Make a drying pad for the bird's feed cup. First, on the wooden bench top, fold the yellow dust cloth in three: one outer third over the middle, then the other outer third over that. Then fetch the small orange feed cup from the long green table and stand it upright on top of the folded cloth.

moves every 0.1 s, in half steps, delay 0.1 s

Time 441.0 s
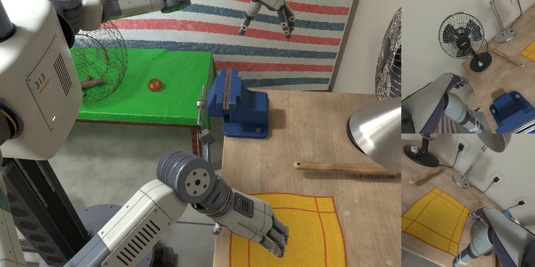C550 R518669335500600500599500486096t515488623i521606624m504606625r487607622l472604602e434640284 L539645463500600500401500514096t515512623i521394624m504394625r487393622l472396602e477647519

hold
B505500500
B517500500
B529501500
B532501499
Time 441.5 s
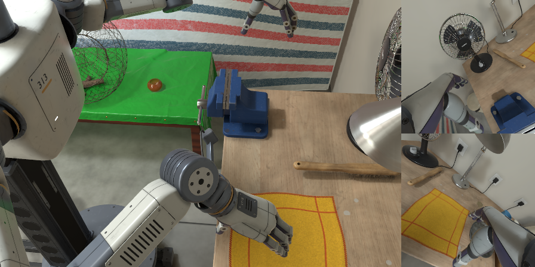C550 R524669335501600500599499486096t515488623i521606624m504606625r487607622l472604602e440640283 L544644462501600500401501514096t515512623i521394624m504394625r487393622l472396602e483647519

B523501499
hold
hold
hold
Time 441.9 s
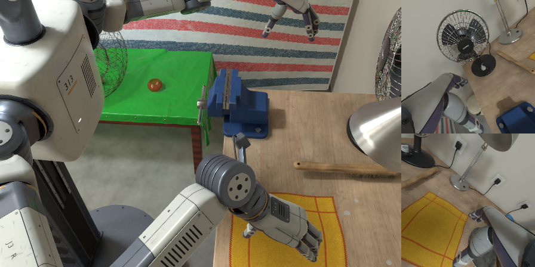C550 R531670334500600500599500486096t515488623i521606624m504606625r487607622l472604602e446640282 L552645461499600500401499514096t515512623i521394624m504394625r487393622l472396602e490647518

hold
hold
hold
hold
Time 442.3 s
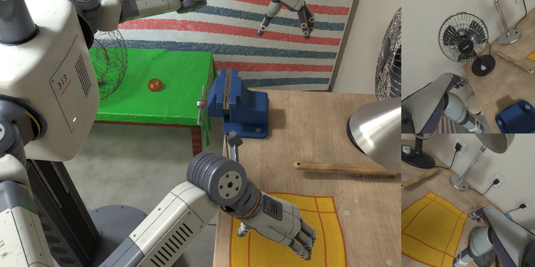C550 R531670334500600500599500486096t515488623i521606624m504606625r487607622l472604602e446640282 L552645461500600500401500514096t515512623i521394624m504394625r487393622l472396602e489647518

hold
hold
hold
hold
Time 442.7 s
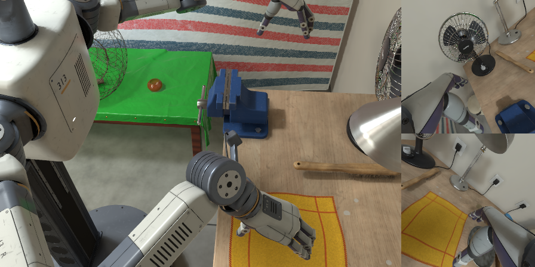C550 R530669334500600500599500486096t515488623i521606624m504606625r487607622l472604602e446640282 L551645461500600500401500514096t515512623i521394624m504394625r487393622l472396602e489647518

Le498492506
Le491472519
Le485452532
Le481442537
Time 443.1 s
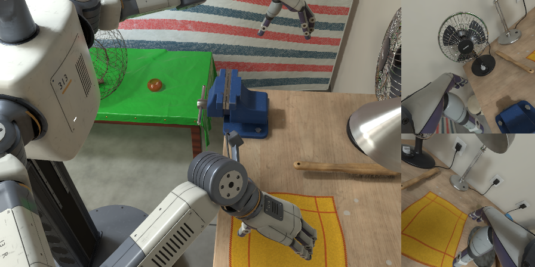C550 R530669334500600500599500486096t515488623i521606624m504606625r487607622l472604602e446640282 L551645461500600500401500514096t515512623i521394624m504394625r487393622l472396602e488645519

Le484448528
Le482448527
Le483448522
Re500500500 Le483448520
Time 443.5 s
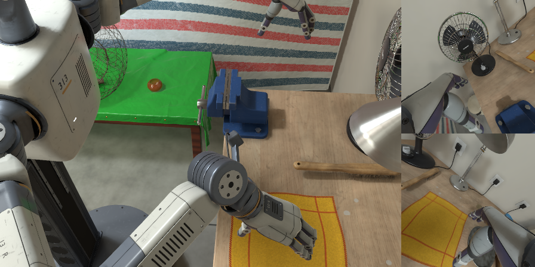C550 R530670334500600500599500486096t515488623i521606624m504606625r487607622l472604602e446640282 L551645461500600500401500514096t515512623i521394624m504394625r487393622l472396602e484632527

Le481450518
Le483450514
Le484450510
Le485456508
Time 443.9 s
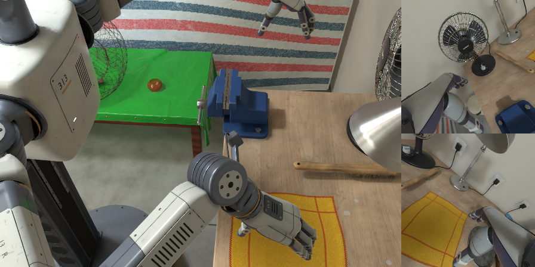C550 R530669334500600500599500486096t515488623i521606624m504606625r487607622l472604602e446640282 L551645461500600500401500514096t515512623i521394624m504394625r487393622l472396602e481621530

hold
hold
hold
hold
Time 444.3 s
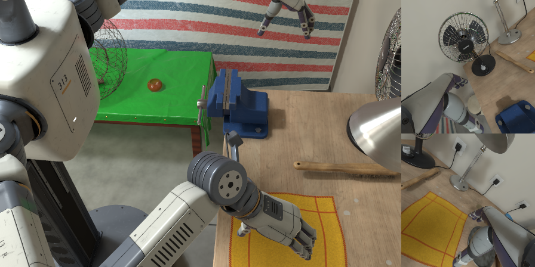C550 R530669334500600500599500486096t515488623i521606624m504606625r487607622l472604602e446640282 L551645461500600500401500514096t515512623i521394624m504394625r487393622l472396602e480618530

R498502499t500501500i500499500m500499500r500499500l500499500 L498502496t500499500i500501500m500501500r500501500l500501500
R493508496t500511501i500488501m500488500r500488500l500491505 L490514472t500489501i500512501m500512500r500512500l500509505
R487518494t500512501i500486501l500492504 L479528445t500488501i500514501r500512500l500508504
R482526490t500514501i500487500m500488500r500489500 L469542417t500486501i500513500m500512500r500512500e532498467
R479530487500498500500t500513500i500488500m500488500r500488500l501489503 L463550402t500487500i500512500m500512500r500512500l501511503e538500459
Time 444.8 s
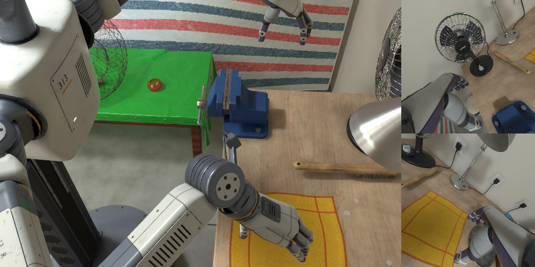C550 R529671333500600500599500486083t515497624i521594625m504596625r488597622l472597606e444640282 L549647456500600500401500514083t515503624i521406625m504404625r487403622l472403606e482619528

R476532488t500512500i500488500m500488500r500488500l500487502 L460556394500498500500t500488500i500512500m500512500r500512500l500513502e546502447
R474536488500498500500t500512500i500488500m500488500r500488500l500488501 L458558392t500488500i500512500m500512500r500512500l500512501
R472538486t500511500i500488500m500488500r500488500 L460556394t500489500i500512500m500512500r500512500
R471542485502498501500t500510500i500488500m500488500r500488500l500492499 L460556394t500490500i500512500m500512500r500512500l500508499
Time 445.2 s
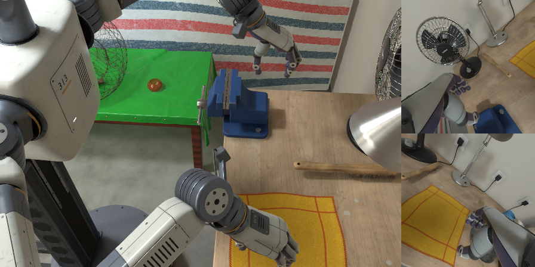C550 R524677331500600500599500487053t515513624i521579625m504582625r488582622l473580610e438642279 L542658436500600500401500513053t515487624i521421625m504418625r488418622l473420610e491619518

R471544485t500509500i500495500m500490500r500490500l500491499 L458556392t500491500i500505500m500510500r500507500l500509499e549514410
R473546485500498500500t500503500i500496500m500495500l500497500 L457558391t500497500i500504500m500505500r500505500l500503500e546516405
R478546489t500503500m500497500r500497500l500497500 L458556392500498500500t500497500m500503500r500504500l500503500e541518398
R484546491t500503499 L460556394t500497499r500503500e535524395
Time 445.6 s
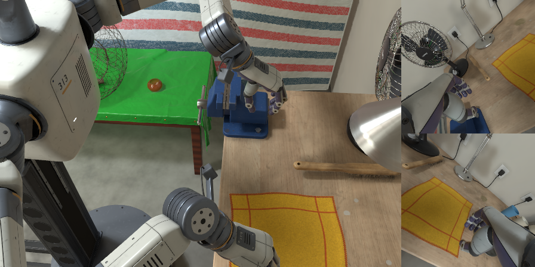C550 R518687328500600500599500488030t515523625i521568625m504569625r488569622l473572609e429643276 L532671411500600500401500513030t515477625i521432625m504431625r488430622l473428609e503623496

R490546496t501512498i500494499m500496499 L460558394t501488498i500506499m500504499e528526392
R494544498t500503499i500498499m500499499 L458558392t500497499i500502499m500501499
R498538499t500498501i500501500m500501500 L460560397t500502501i500499500m500499500
R500534500e499502502 L463566402
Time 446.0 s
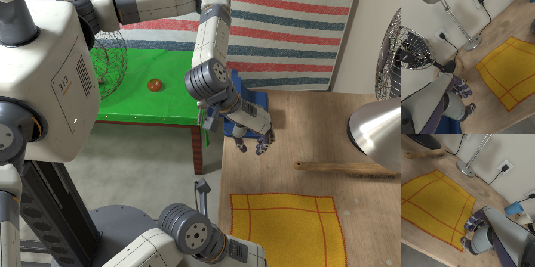C550 R516696327500600500599500488020t515530623i521564625m504566625r488568622l473570609e427646276 L524682390500600500401500512020t516470623i521436625m504434625r488432622l473430609e507630473

R499530502 L474578432
R500526500i500501500 L486584464
R500522500 L495576490
R502514501 L500558500
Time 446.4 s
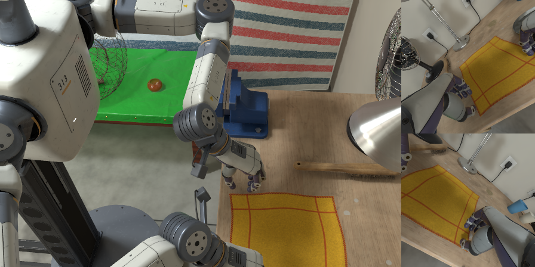C550 R516702327500600500599500488026t515526625i521567625m504568625r488568622l473570609e428647276 L520698378500600501401500512026t515474625i521433625m504432625r488432622l473430609e507639463

R499508502 L500530500
hold
hold
hold
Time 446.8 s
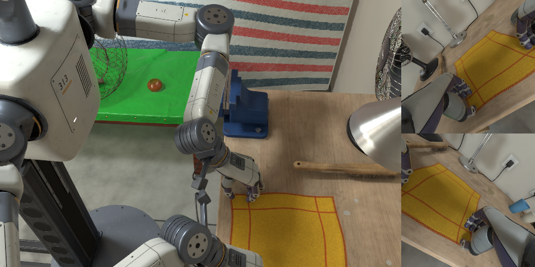C550 R516704327500600500599500488026t515526625i521567625m504568625r488568622l473570609e428647276 L520704378500600500401500512026t515474625i521433625m504432625r488432622l473430609e506641462

hold
L502500501
R501502498 L500502500
R503512497 L501510496500498500500
R501522496 L502520491
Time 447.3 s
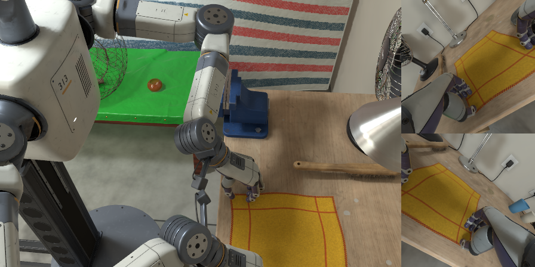C550 R516704327500600500599500488026t515526625i521567625m504568625r488568622l473570609e427647276 L520704378500600500401500512026t515474625i521433625m504432625r488432622l473430609e506641463

R501524496 L504524493500498500500
R501522498 L503522497
R500516500 L500516500
L499516502t500499500i500499500
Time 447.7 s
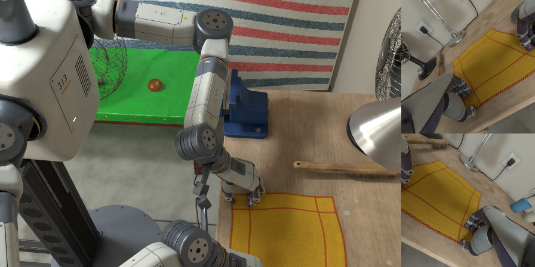C550 R516707326500600500599500488026t514526624i521567625m504568625r488568622l473570609e428648277 L520707376500600500401500511026t515473624i521433625m504432625r488432622l473430609e506644461

Rt501501500
R503514497 L503512500
Lt500501500m500501500
hold
hold
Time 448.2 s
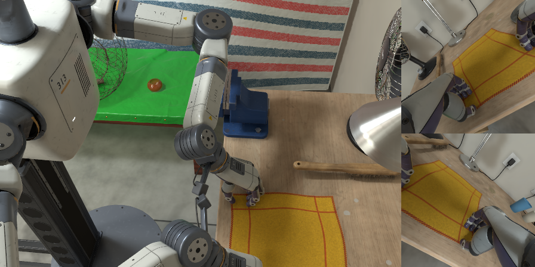C550 R516707326500600500599500488026t515526624i521567625m504567625r488568622l473570609e428648277 L520707376500600500401500511026t515473624i521433625m504433625r488432622l473430609e506644461

R501512498 L503512500502500501500
R501512498500500503500 L503512500502500504500
Li500499501m500500501
R501510498500500503500t501501500m500500501 L502510501
hold
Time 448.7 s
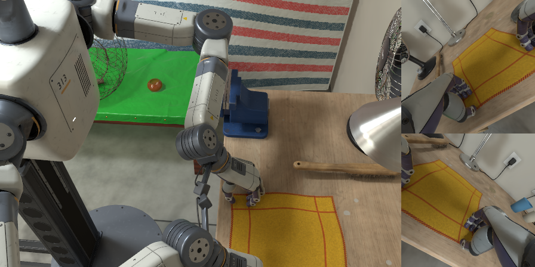C550 R516707326499600500599501489026t515526624i521567625m504567625r488568622l473570609e428648277 L520707376499600500401499511025t515474624i521434625m504434625r488432622l473430609e506644461

hold
Rt501501500 Lm500499500
Lm500498500
hold
Li501497501
hold
R501512498500500503500
Lm499499501
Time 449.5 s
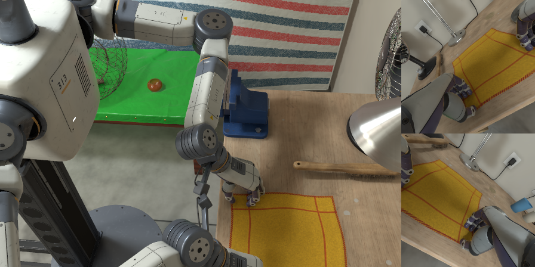C550 R517707326499600500599501489026t515526624i521567625m504567625r488568622l473570609e428648277 L520707377499600500401499511026t515474624i521434626m504432625r488432622l473430609e506644461

hold
Lt501500500i500496500
Rt501502500m499502501
Lt500499500m500500501
Ri500501501
Rm500502501
hold
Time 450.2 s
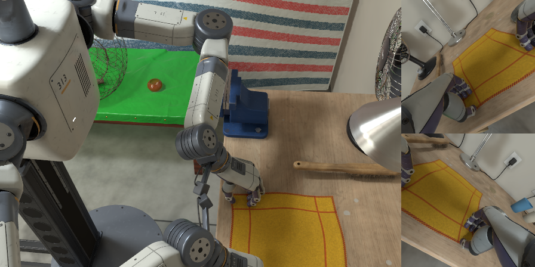C550 R517707326499600500599501489024t515527624i521567625m504567625r488568622l473570609e428648277 L520707377499600500401499511026t515473624i521432625m504433625r488432622l473430609e506644461

R500512497502500504500 Lt500501500
Rt500500499m500503501 Li500499501
hold
Rt499499500
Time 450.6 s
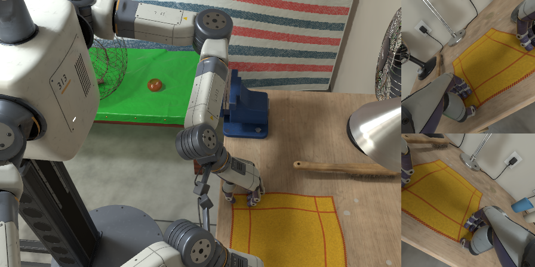C550 R517707326498600501599502489025t515527624i521567626m504567625r488568622l473570609e428648277 L520707376499600500401499511026t515474624i521432626m504433626r488432622l473430609e506644461

R498510499i500502500 Lm500499500
hold
Rm501503501 Li500499500
hold
R501510498t500504500i500496500m500497501r500495500l500495500 Lt500495500i500505500m500505500r500505500l500505500
Rm500496500
R500512500t500504500i500495500m500495500r500494500l500495500 Li500506500m500505500r500505500l500505500
Rt500504500i500495500m500495500r500494500l500495500 Lt500496500i500506500m500505500r500505500l500505500
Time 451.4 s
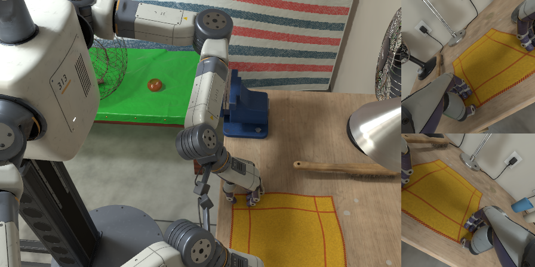C550 R517707326498600500599502489019t515530624i521564625m504564625r488563622l473566609e428648277 L520707376499600500401499511019t515470624i521436626m504437625r488437622l473434609e506644461

Ri500495500m500496500r500494500l500495500 Lt500496500i500506500m500505500r500505500l500505500
Rt500504500i500495500m500496500r500494500l500495500 Lt500496500i500506500m500505500r500505500l500505500
Rt500504500i500495500m500496500r500494500l500495500 Lt500496500i500506500m500505500r500506500l500505500
Rt500504500i500495500m500496500r500494500l500495500 Lt500496500i500506500m500505500r500505500l500505500
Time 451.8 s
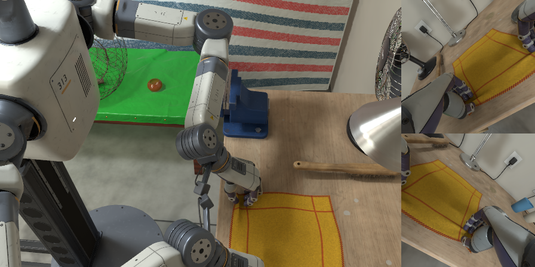C550 R517707326498600501599502489011t515534624i521560626m504559625r487556622l472559609e428648277 L520707376499600500401499511008t515466624i521443626m504443625r488443622l472441609e506644461

Rt500505500i500494500m500495500r500494500l500495500 Lt500495500i500506500m500505500r500506500l500505500
Rt500505500i500494500m500495500r500494500l500495500 Lt500495500i500506499m500505500r500506500l500505500
Rt500506499i500494499m500495500l500495500 Lt499495500i500506498m500505500r500506500l500505500
Rt500507500i500494499m500495500l500495500 Lt499494500m500506500l500505500
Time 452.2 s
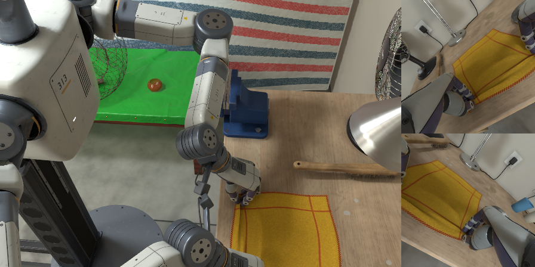C550 R517707326498600501599502489000t515537625i521553626m504553625r487548622l472553609e428648277 L520707376499600500401499511000t516462625i521448626m504448626r487451622l472447609e506644461

Rt500507500i500495499m500495500 Lt500492498i500505498m500502499
Rt500503499i500497499m500498500 Lt501484494i499510497m501504498
Rt501512496i499494498m500497499 Lt502476489i498514494m501506496
Rt502521492i499491496m500495497 Lt502476490i498515494
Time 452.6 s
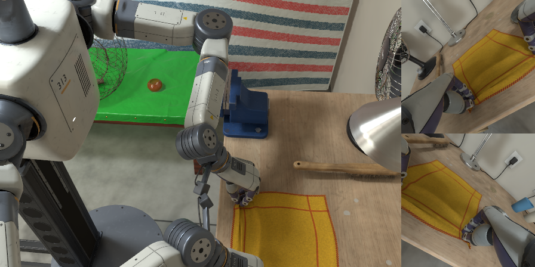C550 R516707326497600501599503489000t515539626i521549625m504550626r487547622l472549609e429648277 L520707376499600500401499511000t516461625i522449626m504450626r487453622l472451609e506644461

Rt503527489i499489495m500493496
Rm501494497
hold
Li495509496
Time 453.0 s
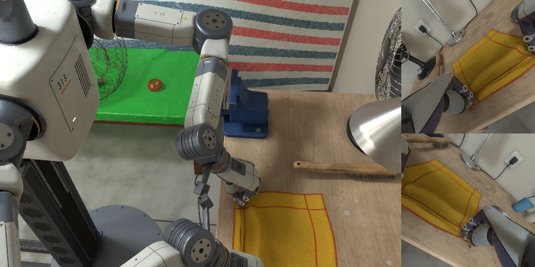C550 R516707326497600501599503489000t515543624i525547625m504548625r487547622l472549609e428648277 L520707376499600500401499511000t514453623i524454624m504452624r487453622l472451609e506644461

Ri495490496
Rt503520491 Li496510495
L502508501i499512495
hold
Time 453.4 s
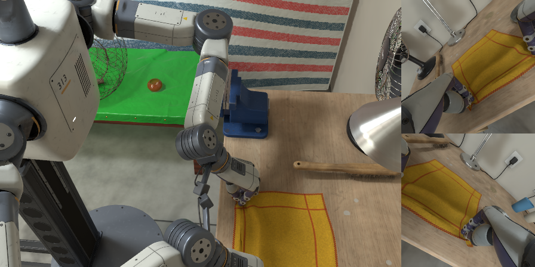C550 R516707327497600501599503489000t514546624i523548625m505548625r487547622l472549609e429648277 L520707376499600500401499511000t512452622i519452625m504451625r487453622l472451609e506644461

Ri497489495
hold
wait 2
R503492497 L506488500
R510474498498500499500 L510470498501500498500
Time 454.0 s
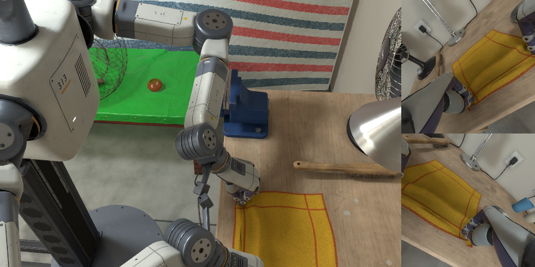C550 R516707327497600501599503489000t513547623i522549625m505549625r487547622l472549609e429648277 L520707376498600500401498511000t512452622i520453625m504451625r487453622l472451609e506644461

R528460498m500494497 L525458495
R543462500500500497500t504518492 L539460494
R555472497 L555470495
R562486496 L565486495500502500500e501486498
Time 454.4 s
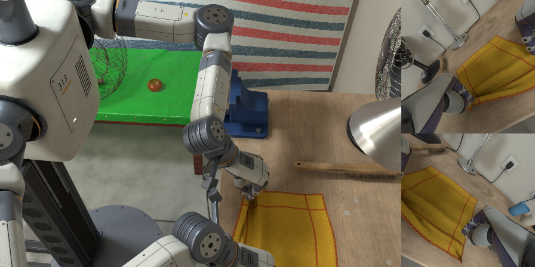C550 R523700326499600500599501489000t513548623i522550625m504549625r487547622l472549609e431647278 L526699375499600501401499511000t512452622i520453624m504451625r487453622l472451609e506641461

R566502494t502498501i499499500m500501500r500504500l500504500 L568502495e500494497
R565514495 L565514495e499500492
R552524498i499499499 L552524495
R539526497498500499500i499498499 L539526497
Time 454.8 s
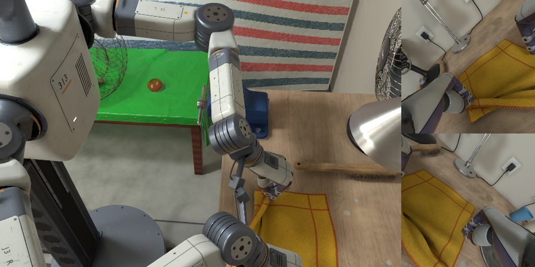C550 R537701325498600501599502489000t513545624i522551626m504550625r487551622l472552609e442650283 L540701375499600501401499512000t512452622i520453624m504451625r487453622l472451609e506640460

R523520498 L523518498
Rt502500500i500499500
L500502500
Rt502502499
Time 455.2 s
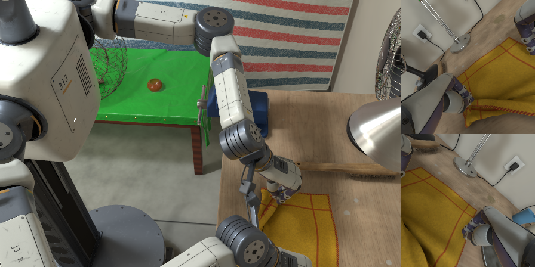C550 R539704325499600500599501489000t513545624i522551626m504550625r487551622l472553609e445651284 L543703374499600501401499512000t512452622i520453624m504451625r487453622l472451609e506641459

Rt502504498i499497498m501499499
Rt502505498i499496498
Rt502507498i499495498m500498499
hold
Rt502506499i499497499m500499500
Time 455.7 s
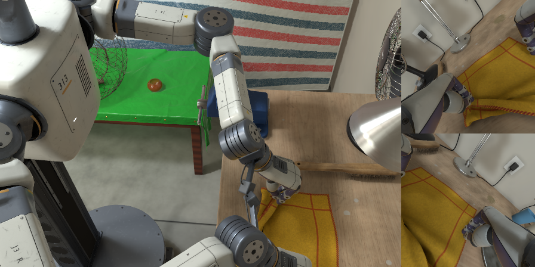C550 R539704325499600500599501489000t513545624i521550625m504550625r487551622l472553609e444651284 L543703374499600501401499512000t512452622i520453624m504451625r487453622l472451609e506641459

Rt502501500i499499500m501500500
Rt502499500i499500500
Rt502502499i500498499
Rt502507498i500494498m500498499
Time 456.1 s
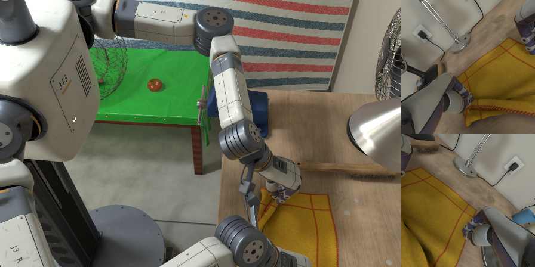C550 R539704325499600500599501489000t514545624i521552626m504550625r487551622l472553609e444651284 L543703374499600501401499512000t512452622i520453624m504451625r487453622l472451609e506641459

Rt503512496i499492497m500497498
Rt502511496
Rt502506498i499494498m500498499
Rt502506497i499493497
Rt502506498
Rt502507497
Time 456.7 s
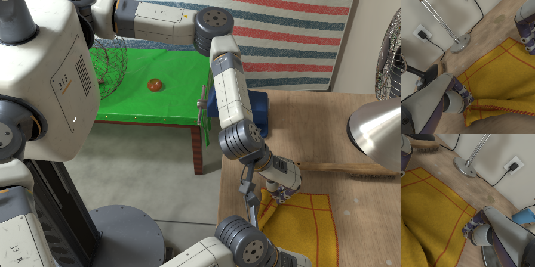C550 R539704325499600500599501489000t514546623i522552626m504550625r487551622l472553609e444651284 L543703374499600501401499512000t512452622i520453624m504451625r487453622l472451609e506641459

Rt503512495i499491496m501496498
hold
Rt503513495i498490496
Rt503514494i498489496m500495497
hold
Rt503512495i499489496m500496498
Rt503510496i499490496
Ri499491496
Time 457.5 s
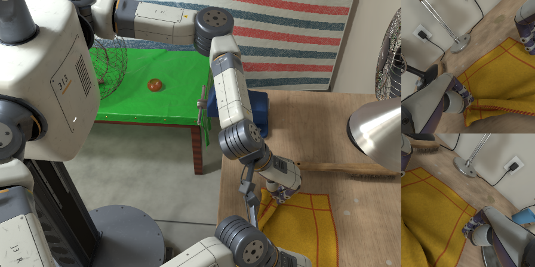C550 R539704325499600500599501489000t514547623i522551626m504550625r487551622l472553609e444651284 L543703374499600501401499512000t512452622i520453624m504451625r487453622l472451609e506641459

hold
Rt503511496
Rt503512495i498490496
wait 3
Rt503511496
hold
Rt503510496i498491497
Rt502509496
Rt502507497i498492497m500497498
Rt502506497i498493497
Rt502508497i498492497
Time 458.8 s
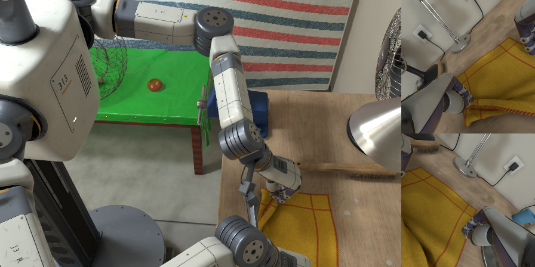C550 R539704325499600500599501489000t513547623i521552626m503550625r487551622l472553609e444651284 L543703374499600501401499512000t512452622i520453624m504451625r487453622l472451609e506641459

Rt503512495i499490496m501496498
R497498500i499490496l500501500 L497498500
R489490501t503502498i499498498m500503499r500506500l500506500 L489490501
R477482502501500498500t502487501i499509500m500512500r500508500l500509500 L475482502498498499500
R462476504t502479502i500515501r500512500l500511500 L458478503
